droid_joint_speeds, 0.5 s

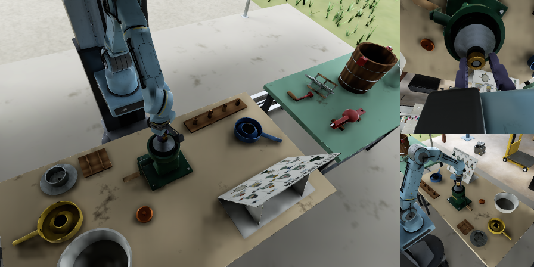R joints -4 27 -6 104 -13 58 128, 547 -3 239, 0 0 -100, -55 83 -1, 36. Torso joints 455. Base. Camera 1032 -191 973, -48 36 -80, 50 86 9

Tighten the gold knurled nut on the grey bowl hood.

[0.26, 0.03, 0.41, -0.06, -0.24, 0.03, -1.55, 0.50, 0.000, 0.000, 0.000, 0.000]
